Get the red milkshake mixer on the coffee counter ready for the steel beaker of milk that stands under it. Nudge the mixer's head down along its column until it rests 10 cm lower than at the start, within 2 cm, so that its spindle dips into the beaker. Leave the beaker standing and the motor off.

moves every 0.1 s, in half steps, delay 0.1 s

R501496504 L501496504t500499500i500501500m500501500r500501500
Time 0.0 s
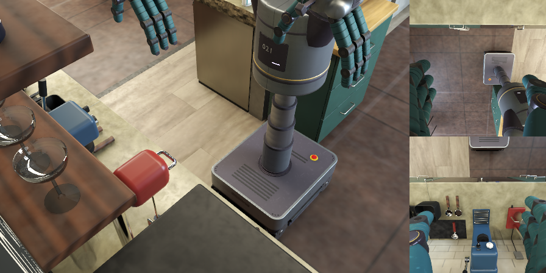C548 R442676531500600501572500430202t500381732i537616735m500616735r463616735e490558627 L568658468499600500428499570202t500620732i537383734m500383734r463383734e641545549

L491500505498500501500t500494500i500506500m500506500r500506500
L477504504t500488500i500512500m500512500r500512500
L453510500495500504500t500489500i500512500m500512500r500512500
L432516497494500505500t500491500i500511500m500511500r500511500
L414522494492500506500t500493500i500511500m500511500r500511500
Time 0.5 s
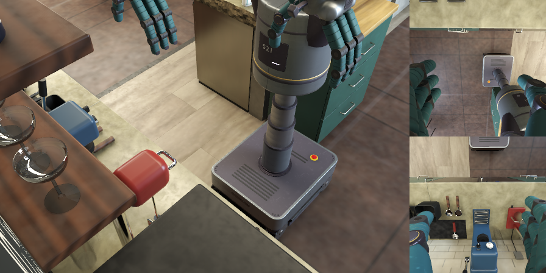C548 R442676531500600501572500430202t500381732i537616735m500616735r463616735e490558627 L561660467497600498428499570182t500607732i537397735m500397735r463397735e639545548

L402522489491500508500t500494500i500511500m500511500r500511500
L395522484489500509500t500494500i500511500m500511500r500511500
L392520481488502510500t500493500i500511500m500511500r500511500
L395518479489502512500t500492499i500511500m500511500r500511500
L397516475489500512500t500491499i500511500m500511500r500511500
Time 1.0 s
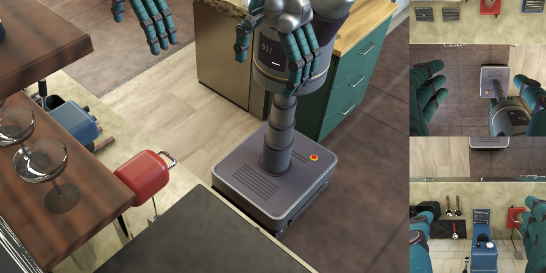C548 R442676531500600501572500430202t500381732i537616735m500616735r463616735e490558627 L535667462492599492428500570155t500597733i537415735m500415735r463415735e626547539

L399516470488500513500t500490499i500512500m500512500r500512500
L398518469488500513500t500490500i500512500m500512500r500512500
L398516466488500513500t500490500i500512500m500512500r500512500
L400516462488500513500t500489500i500512500m500512500r500512500
L401514458486500512500t500489500i500512500m500512500r500512500
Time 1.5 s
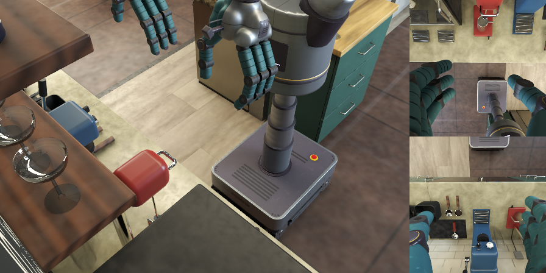C548 R442676531500600501572500430202t500381732i537616735m500616735r463616735e490557628 L508672453485598484428500569122t500583732i537433735m500433735r463433735e610552530

L403514457486500512500t500488500i500512500m500512500r500512500
L404514455488500513500t500489500i500512500m500512500r500512500
L406514451488500513500t500488500i500512500m500512500r500512500
L408514447488500513500t500488500i500512500m500512500r500512500
L408512444486500512500t500488500i500512500m500512500r500512500e436548468
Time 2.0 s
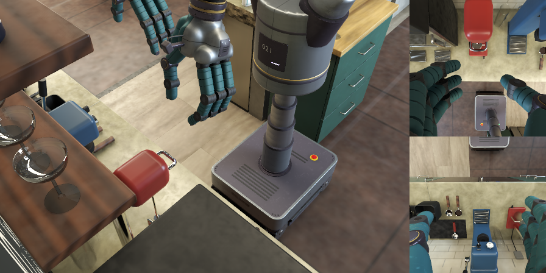C548 R442676531500600501572500430202t500381732i537616735m500616735r463616735e490557628 L482676440477595477428500569086t500566732i537452735m500452735r463452735e592561523

L411514442486500512500t500488500i500513500m500513500r500513500
L413514437486500512500t500488500i500513500m500513500r500513500
L417512436488500513500t500488500i500513500m500513500r500513500
L422510435486500514500t500488500i500511500m500511500r500511500
L434508441486500512500t500488500i500506500m500506500r500506500
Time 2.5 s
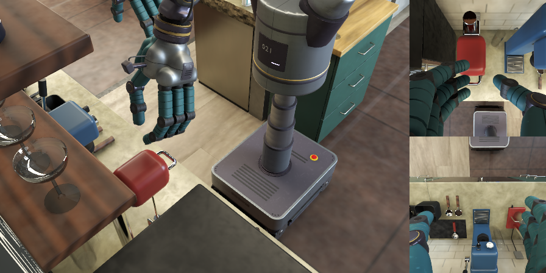C548 R442676531500600500572500430202t500381732i537616735m500616735r463616735e490557628 L459680424471591470428500569049t500548732i537472735m500472735r463472735e575574515

L449508452488500510500t500487500i500503500m500503500r500503500
L465502464t500488500
L479500476492500506500t500487500
L490496488t500497499i500502499m500502499r500502499
L499496498495500504500t500491496i500507498m500507498r500507498
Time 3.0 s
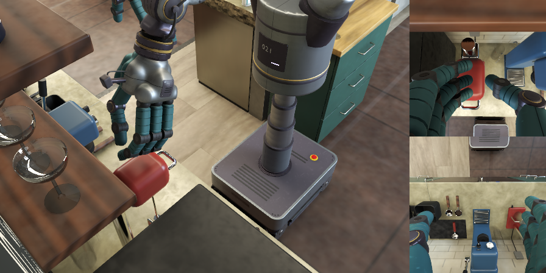C548 R442676531500600501572500430202t500381732i537616735m500616735r463616735e490557628 L448683413467588465428500569026t500530732i537476735m500476735r463476735e565585511

Lt500496500i500501500m500501500r500501500
Lt500493498i500502499m500502499r500502499
Lt500489496i500504498m500504498r500504498
R501498502 Lt500502501i500498500m500498500r500498500
Lt500504503i500496502m500496502r500496502
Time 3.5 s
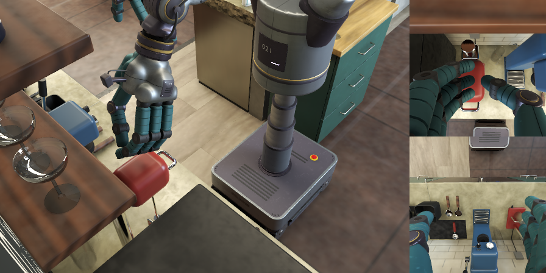C548 R442676531500600501572500430202t500381732i537616735m500616735r463616735e490557628 L448682413466587464428500569010t500520728i537482733m500482733r463482733e565585511

L504494502
Li500498501m500498501r500498501
hold
hold
hold
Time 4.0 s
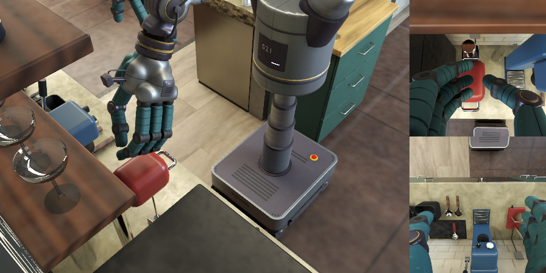C548 R442676531500600501572500430202t500381732i537616735m500616735r463616735e490557628 L448682413466587464428500569021t500526732i537477735m500477735r463477735e566584511

L502506499
L503514495500502503500
L503520495
L503516495
L503516500500500500500
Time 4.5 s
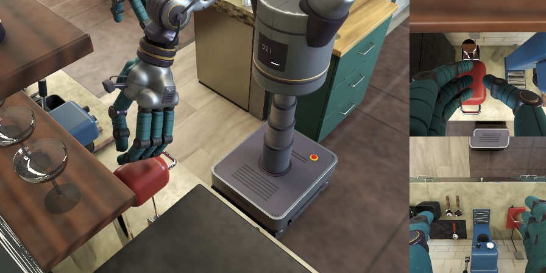C548 R442676531500600501572500430202t500381732i537616735m500616735r463616735e490557628 L448686412464586464429500570021t500526732i537477735m500477735r463477735e566586510

L503516500
L503520503
L503528503
L503536503r500499500
L503540503
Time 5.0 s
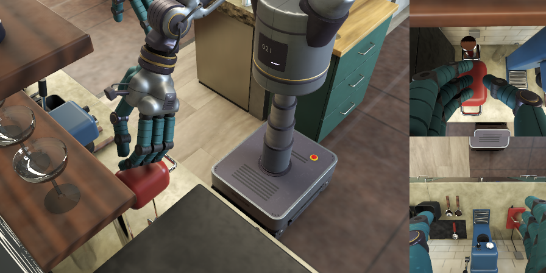C548 R442676531500600501572500430202t500381732i537616735m500616735r463616735e490557628 L448691411465586464429500570021t500526732i537477735m500477735r463477734e565587509

L503544503
L503546503r500499501
L503548503
L503548503e490532482
L503546503r500498501
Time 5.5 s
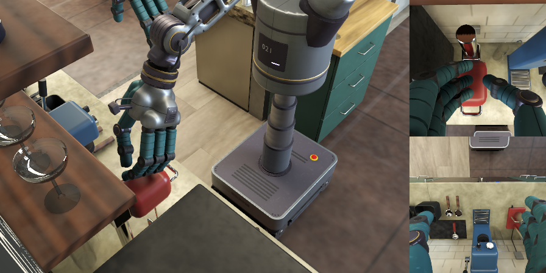C548 R442676531500600501572500430202t500381732i537616735m500616735r463616735e490557628 L448702411465587464429500570021t500526732i537477735m500477735r463477734e563591508

L503546503
L503542503
L503536503
L503528503r500498502
L503520503
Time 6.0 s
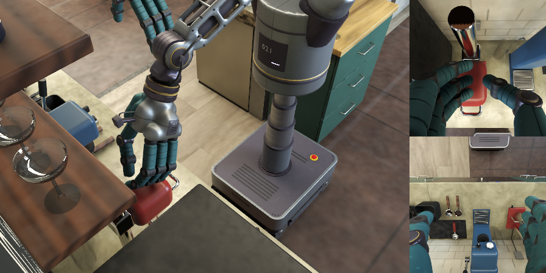C548 R442676531500600501572500430202t500381732i537616735m500616735r463616735e490557628 L448712411465587464429500570021t500526732i537477735m500477735r463477734e561595506

hold
Lr500498501
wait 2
L503488503
L505472506t500502500i500497500m500497500r500495501
L516450515t500508500i500492500m500492500r500491500
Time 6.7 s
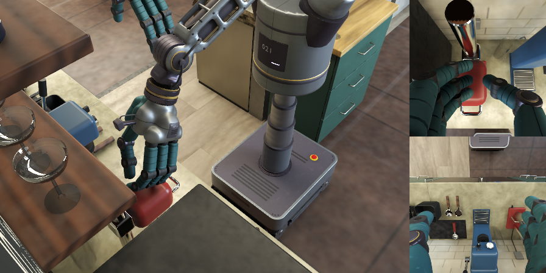C548 R442676531500600501572500430202t500381732i537616735m500616735r463616735e490557628 L448714412465587464429500570021t500526732i537477735m500477735r463476735e561595506

L529436528t500513500i500487500m500487500r500488499
L545434543t500517500i500484500m500484500r500485499
L556442557t500518500i500483500m500483500r500484500
L564456563t500518500i500482500m500482500r500483500
L564466566t500518500i500482500m500482500r500483500e549444527
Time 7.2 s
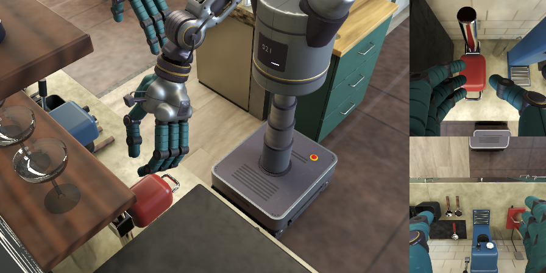C548 R442676531500600501572500430202t500381732i537616735m500616735r463616735e490557628 L456700419464586463429500570057t500543732i537459735m500459735r463458735e570580512

L567478567t500518500i500482500m500482500r500482500
L568482568t500519500i500482500m500482500r500482500
L568488568t500519500i500483500m500483500r500482500
L566490565t500519499i500483499m500483499r500483499
L555494556t500519499i500483499m500483499r500483499
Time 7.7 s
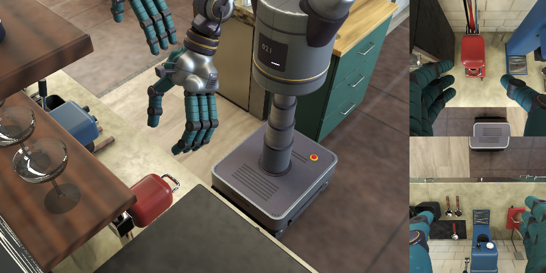C548 R442676531501600501572500430202t500381732i537616735m500616735r463616735e490557627 L473695437463585463429500570113t500571732i537430735m500430735r463430735e584563524

L545496543t500519500i500482500m500482500r500483500
L529496531t500517500i500482500m500482500r500482500
L518498519t500516500i500483500m500483500r500483500
L509498508t500516500i500485500m500485500r500485500
Lt500521500i500484500m500484500r500484500
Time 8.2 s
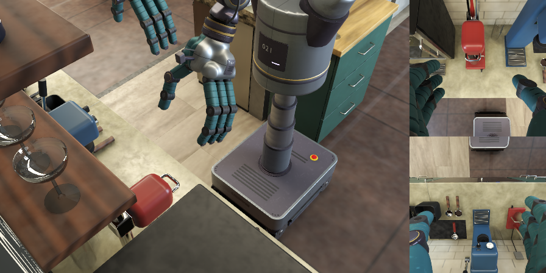C548 R442676531500600501572500430202t500381732i537616735m500616735r463616735e490557627 L483694447464586463429500570168t500598732i537402735m500402735r463402735e591556530

Li500491500m500491500r500490500
Li500492500m500492500r500492500
Lt500504500
Lr500498500
L501494504t500501500
